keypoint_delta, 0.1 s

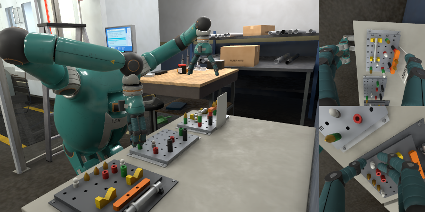R -89 297 669, -2 100 -2, 43 -1 -90, 21, tips 0 -19 146, 12 18 147, -12 18 147. L 217 164 1176, 0 100 0, 82 0 -58, 126, tips 0 75 145, 12 -74 147, -12 -74 147. Base. Camera 390, -1 27 96, 100 4 0

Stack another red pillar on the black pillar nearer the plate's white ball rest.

R465509466497500505501500497t500500500i500500500m500499500 L500500500500500500500500500 B500500500
